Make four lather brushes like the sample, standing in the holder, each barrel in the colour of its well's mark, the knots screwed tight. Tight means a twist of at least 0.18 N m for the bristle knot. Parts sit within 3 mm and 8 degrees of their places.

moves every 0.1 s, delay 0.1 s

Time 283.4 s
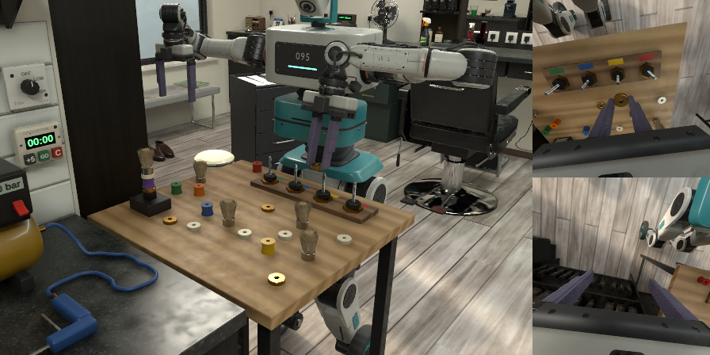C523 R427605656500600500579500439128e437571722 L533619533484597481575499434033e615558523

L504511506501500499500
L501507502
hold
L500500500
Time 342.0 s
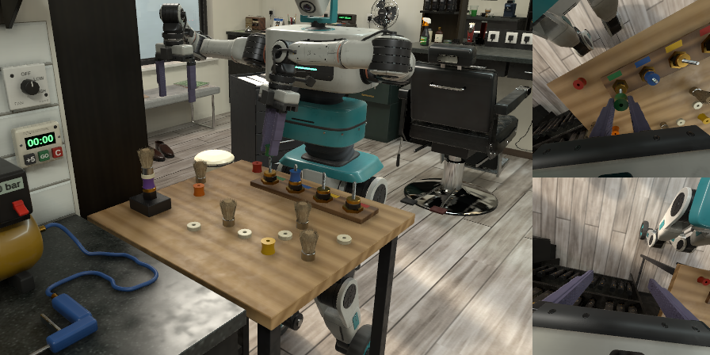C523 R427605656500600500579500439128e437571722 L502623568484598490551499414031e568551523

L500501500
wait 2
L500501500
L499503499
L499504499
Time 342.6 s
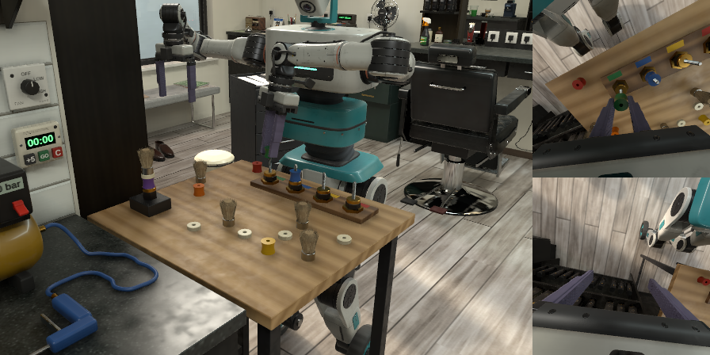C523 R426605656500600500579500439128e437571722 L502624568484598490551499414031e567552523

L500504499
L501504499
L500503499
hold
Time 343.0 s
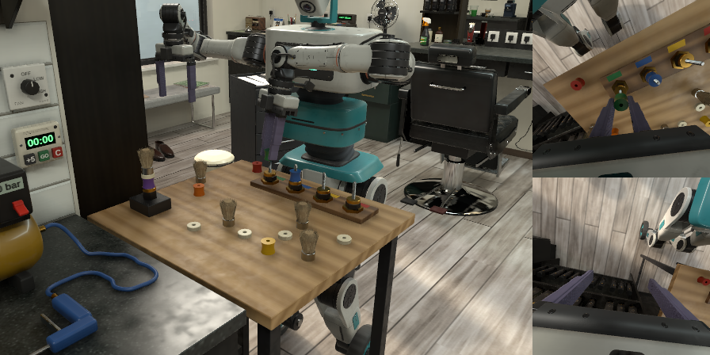C523 R426605656500600500579500439128e437571722 L502626567484598490551499414031e567553523

hold
hold
L500503501
L500507502
L501510501
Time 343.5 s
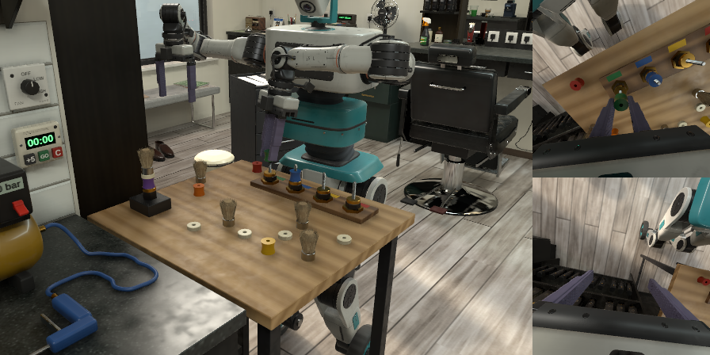C523 R427605656500600500579500439128e437571722 L502627567484598490551499414031e567553523

L501511501
L501512500
L500511500
L499510500
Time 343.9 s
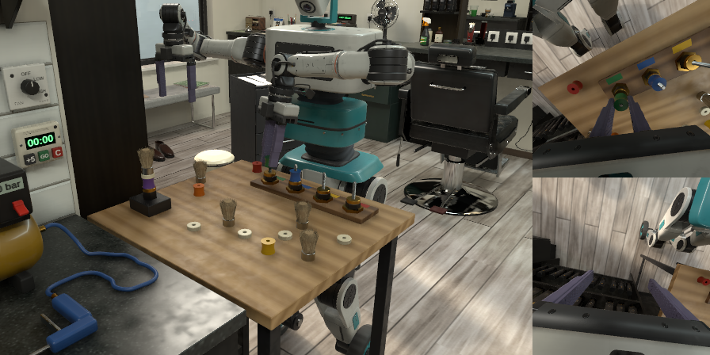C523 R427605656500600500579500439128e437571722 L502632568484598490551499414031e566556523

L500508500
L500505500
hold
L500500500
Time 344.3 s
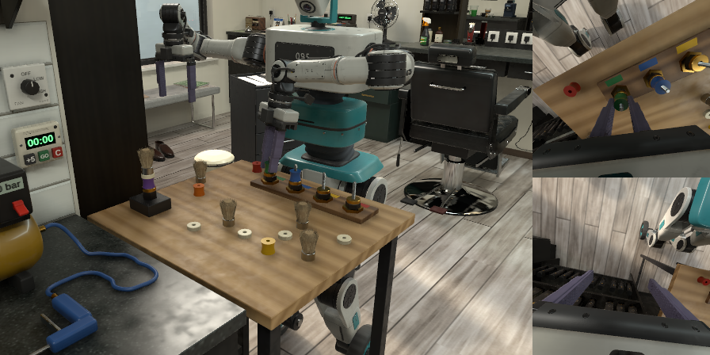C523 R426605656500600500579500439128e437571722 L502635568484598490551499414031e566558523

hold
L500499500500500500524
hold
L500500500
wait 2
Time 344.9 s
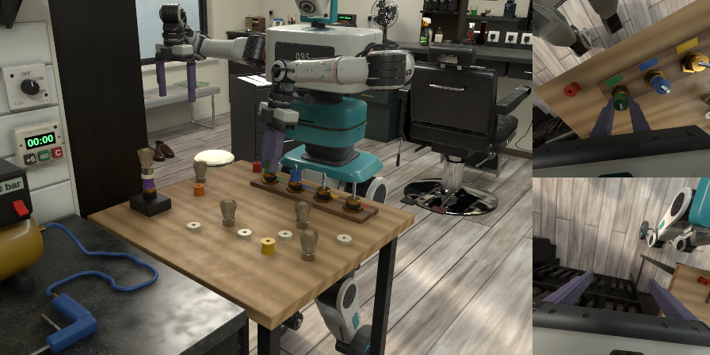C523 R426605656500600500579500439128e437571722 L502635568484598490551499414031e566558523

hold
hold
hold
L500495499
L500489499
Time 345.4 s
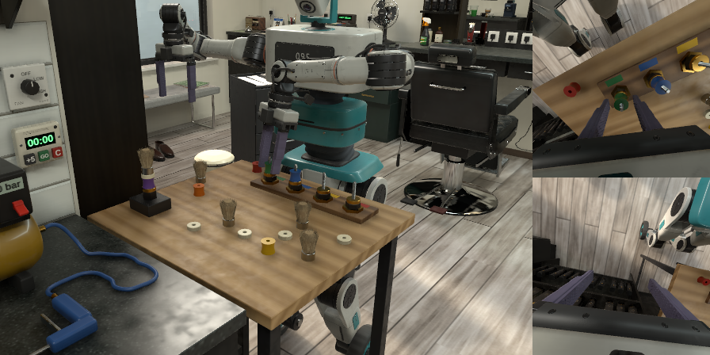C523 R426605656500600500579500439128e437571722 L502635568484598490551499414055e566558523

L501480499
L500473501500501500500
L497473511501506498500e494482505
L494478521502511496500
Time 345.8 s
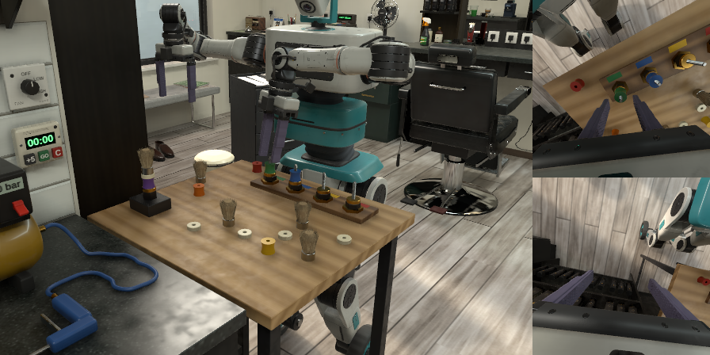C523 R427605656500600500579500439128e437571722 L502625568484598490550500413055e567554523

L491487528502513496500
L491496530502514495500
L492500531502514495500
L493501531502514495500
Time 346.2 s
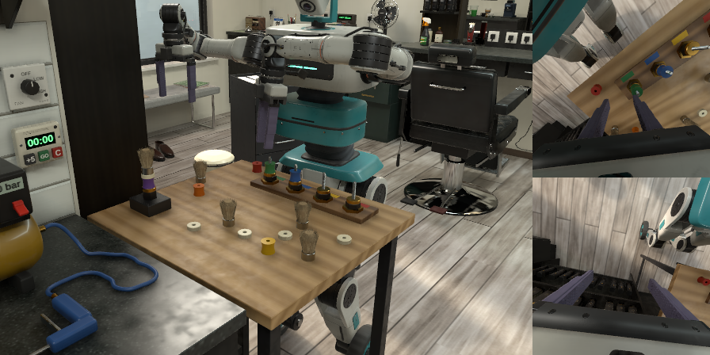C523 R427605656500600500579500439128e437571722 L499620580490599496531499405055e558550527

L493501530501515495500
L492502529501515495500
L493509527501513496500
L494519523501511496500
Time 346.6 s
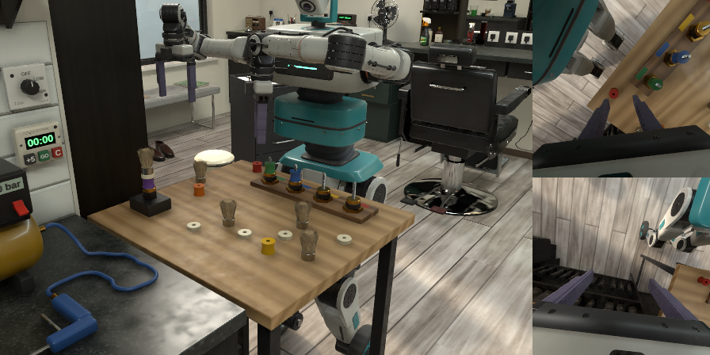C523 R426605656500600500579500439128e437571722 L495621594497600499509499400055e545551535

L496531513501507498500
L498538503
L500538499e497516500
L500533499
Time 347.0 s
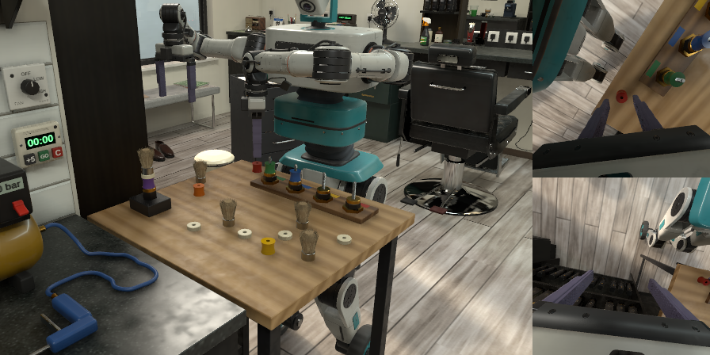C523 R426605656500600500579500439128e437571722 L494636598500600500501500400055e538558538

L499524500
L499515500
L499506500
hold
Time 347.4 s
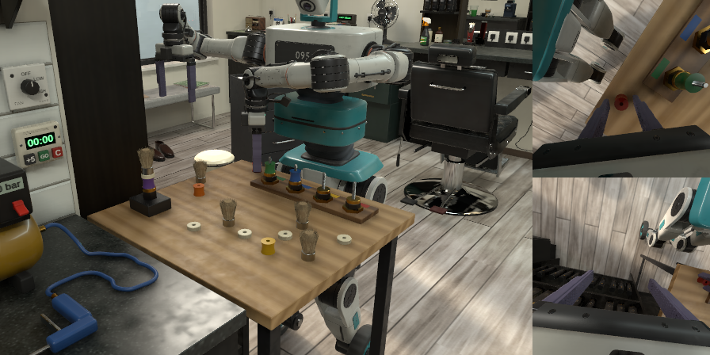C523 R426605656500600500579500439128e437571722 L494645598500600500501500400055e537563539

hold
L500500500
hold
L500502499
L500504499
L500505499
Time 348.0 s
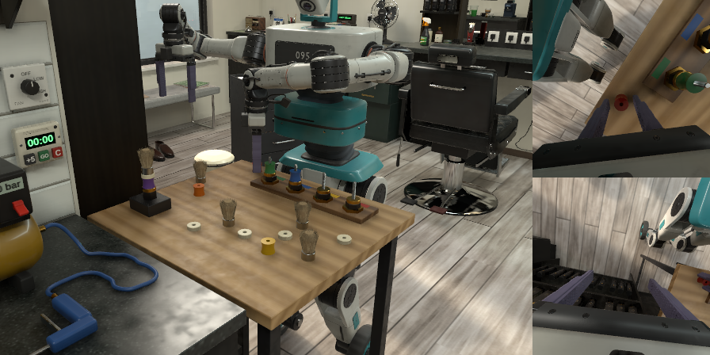C523 R427605656500600500579500439128e437571722 L494645598500600500501500400055e537563539

L500504499
hold
L500501500
L500500500500500500460
L500500500500500500460
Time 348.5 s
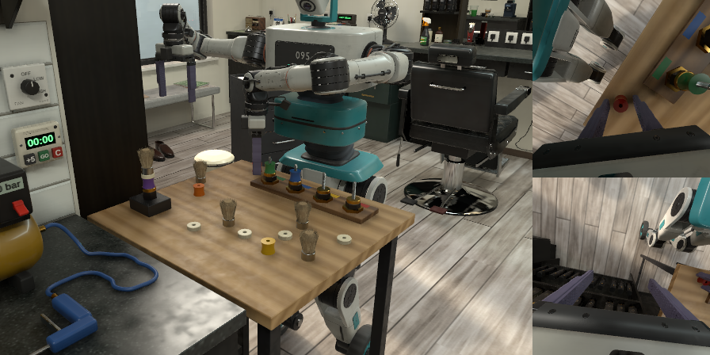C523 R426605656500600500579500439128e437571722 L494647598500600500501500400055e537564539

L500500500499500500460
L500500500499500500460
L500500500500500500470
hold
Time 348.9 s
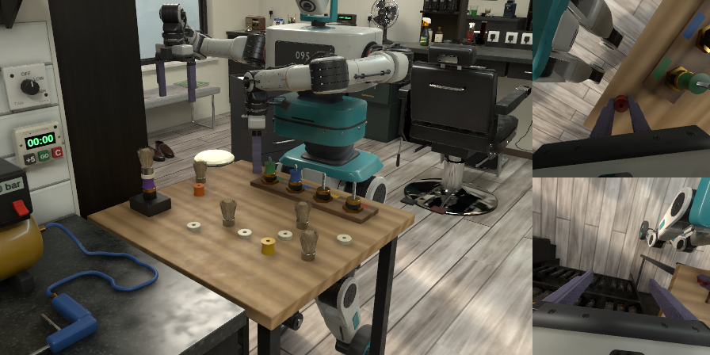C523 R426605656500600500579500439128e437571722 L494647598500600499501499400030e537564539

hold
hold
L501495500
L501488500
L500477500
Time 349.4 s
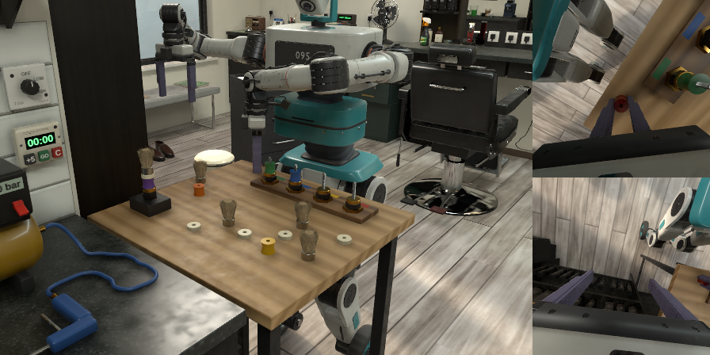C523 R426605656500600500579500439128e437571722 L494646598500600500501500400030e537564539

L500467500
L501459500
L502455499
L508459493500498499500
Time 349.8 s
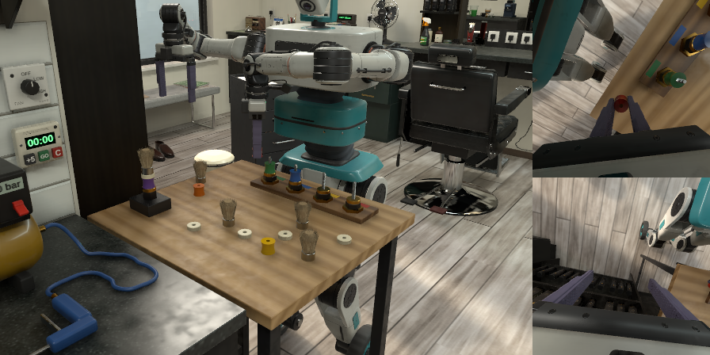C523 R426605656500600500579500439128e437571722 L494632598499600499501499400030e539557538

L516467484500495499500e521480489
L522482474500492500500
L527494466500490500500
L529500463500489499500
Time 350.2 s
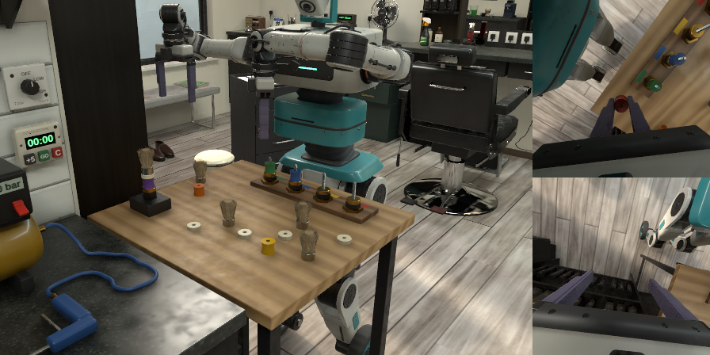C523 R426605656500600500579500439128e437571722 L499619593499600499506499400030e548549533

L529502463500490499500
L529501464500490499500
L529500464500490499500
L529500463499489499500e548502489
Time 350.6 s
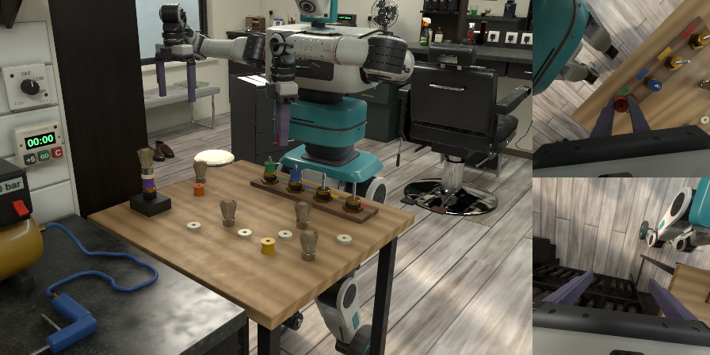C523 R426605656500600500579500439128e437571722 L513618575499600500524500403030e568552523

L528501462499489499500e548502493
L527501462500490499500e548505496
L528501462500490500500e548507500
L529501461499490500500e548507503
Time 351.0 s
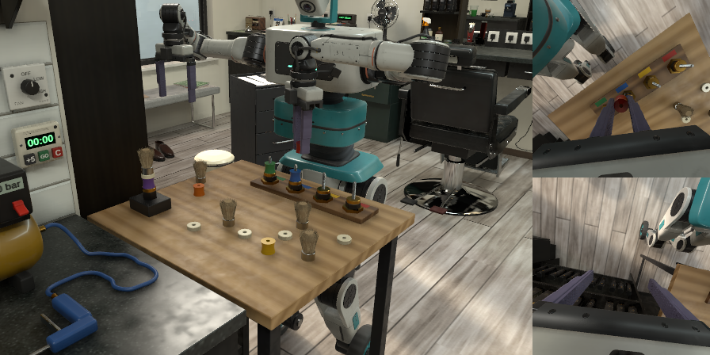C523 R427605656500600500579500439128e437571722 L525619558500600500539500408030e590554520

L530500460499490499500
L530499461499489499500
L531499462499489499500
L531499463500490500500
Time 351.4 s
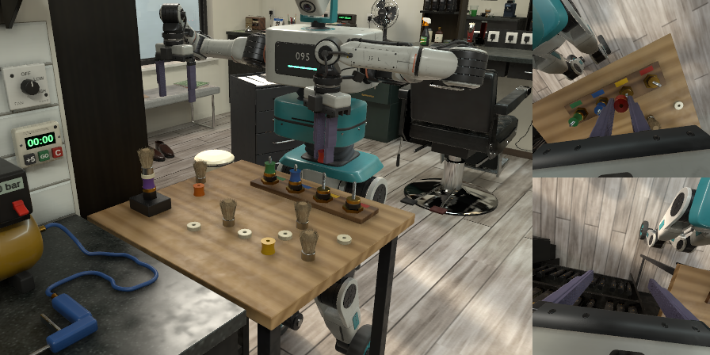C523 R426605656500600500579500439128e437571722 L539619541500600500554500416030e611557522

L530500465500490500500
L525504471499491499500
L519509479499494499500
L510512488499497499500
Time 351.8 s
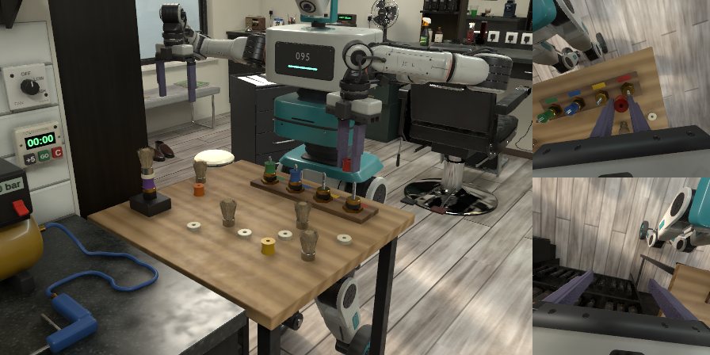C523 R427605656500600500579500439128e437571722 L551619526500600500566500425030e626561528

L503511496
L500506499
hold
hold
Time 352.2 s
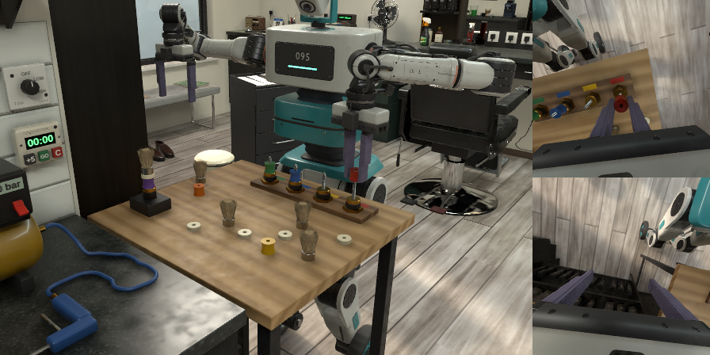C523 R426605656500600500579500439128e437571722 L554623523501600499568499426030e628563529

L499502501
L498504502
L499503502
Le502496501
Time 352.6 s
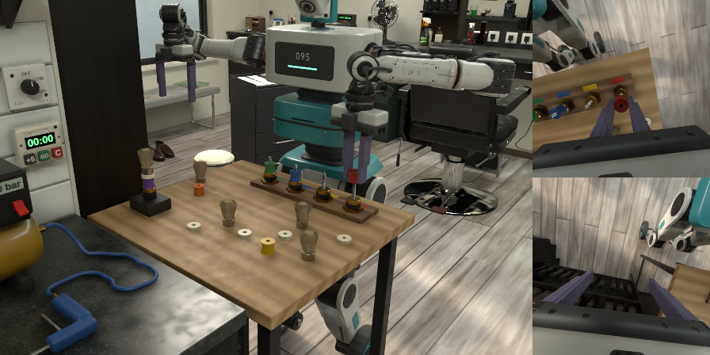C523 R426605656500600500579500439128e437571722 L554625523501600499568499426030e628563528

hold
hold
L500501500
L500503500
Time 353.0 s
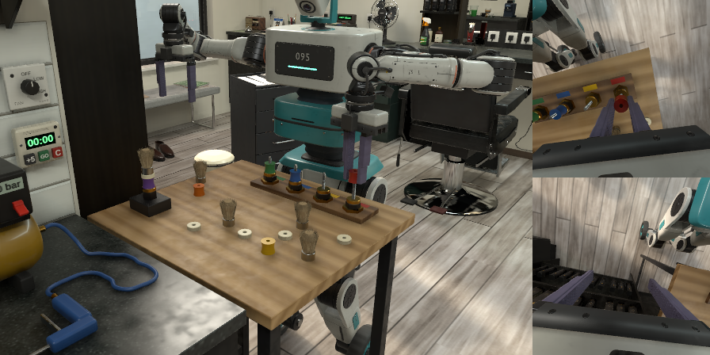C523 R426605656500600500579500439128e437571722 L554625523501600499568499426030e628562529

L500504500
L500504501
L500504501
L500503501
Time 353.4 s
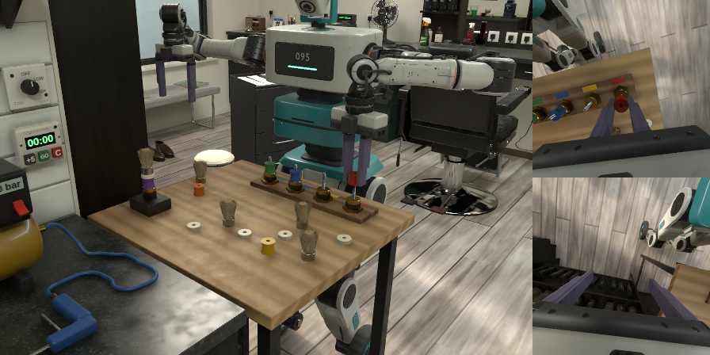C523 R426605656500600500579500439128e437571722 L554626524501600499568499426030e628563529

L500502500
L500501500
hold
hold
L500503500
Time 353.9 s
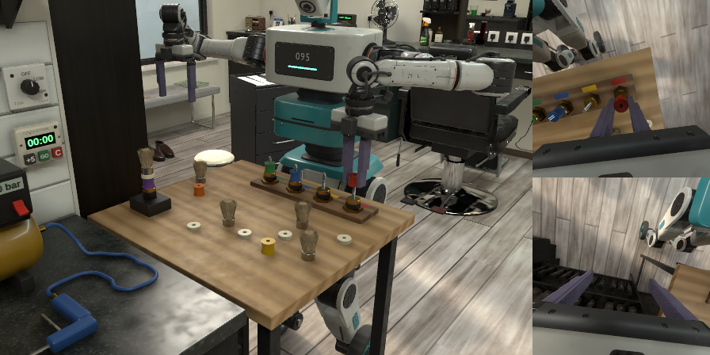C523 R427605656500600500579500439128e437571722 L554627524501600499568499426030e628563529

L500506500
L500508500
L500509499
L500510499
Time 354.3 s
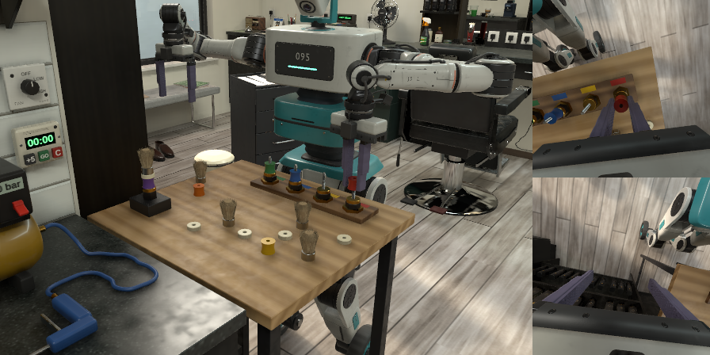C523 R427605656500600500579500439128e437571722 L554630524501600499568499426030e628564529

L500510500
L499510500
L499509500
L500508500
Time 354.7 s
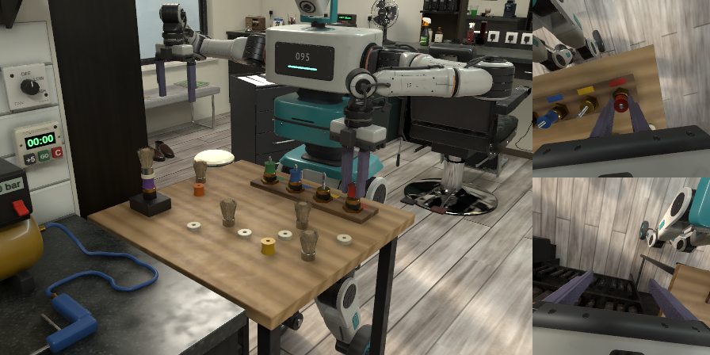C523 R427605656500600500579500439128e437571722 L554634524501600499568499426030e628565528

L500506499
L500503499
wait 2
L500502499500500500524
hold
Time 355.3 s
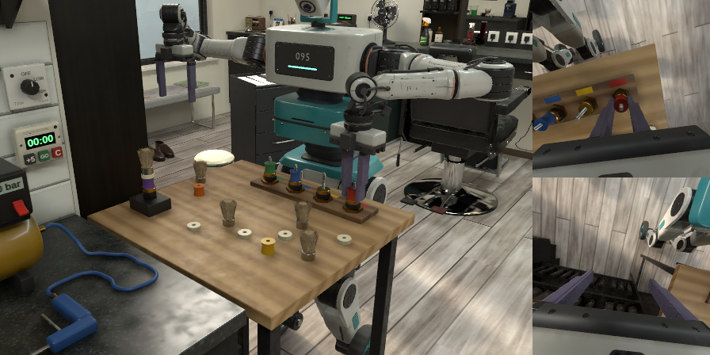C523 R427605656500600500579500439128e437571722 L554636523501600499568499426030e628565528

hold
hold
hold
hold
hold
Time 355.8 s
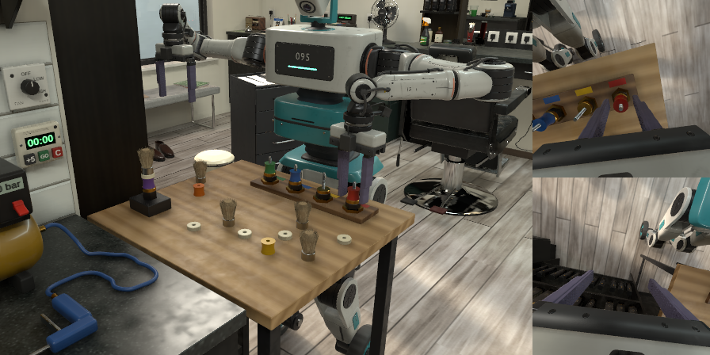C523 R426605656500600500579500439128e437571722 L554636523501600499568499426054e628566528

hold
L500495501
L500489502
L500480501
L498473499
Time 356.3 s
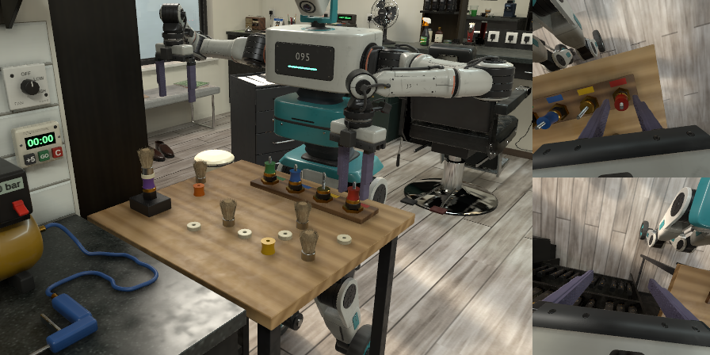C523 R426605656500600500579500439128e437571722 L554633524501600499568499426054e628565528

L490472492
L481475484
L474486478
L470495474e469493487
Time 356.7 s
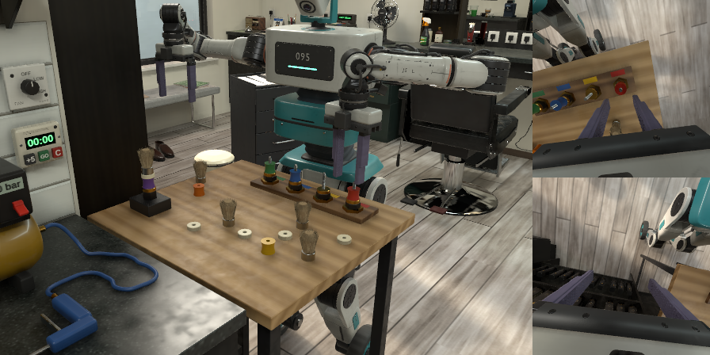C523 R427605656500600500579500439128e437571722 L548622519500600499568499426054e624562526

L469499472e469493489
L470500471
L469500470
L467500470
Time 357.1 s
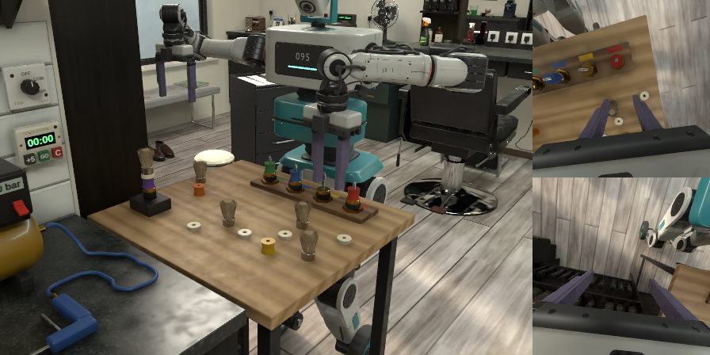C523 R427605656500600500579500439128e437571722 L536621508501600500568500426054e609559521

L467500471
L468500472
L468501473
L467501473e459497501
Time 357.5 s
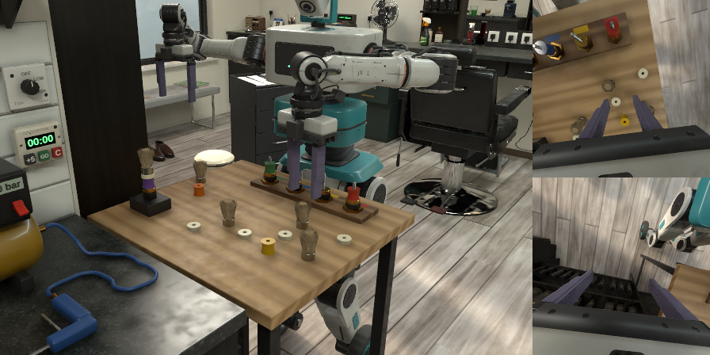C523 R426605656500600500579500439128e437571722 L520621494501600501568500426054e592559519

L467502473e457497504
L469504473
L473513475
L478522480
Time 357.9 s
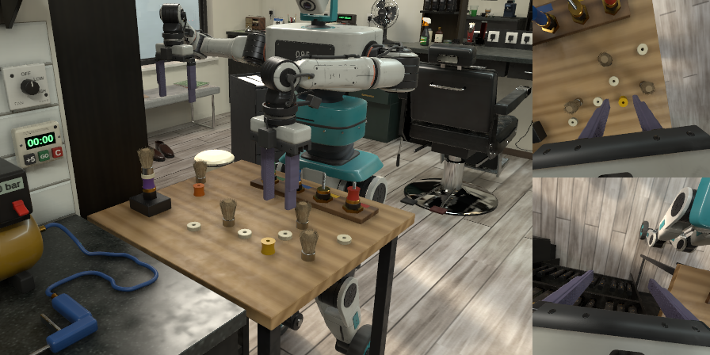C523 R427605656500600500579500439128e437570722 L506622483501600501568500426054e572559521

L488533488
L497539495
L501538498
L501532499
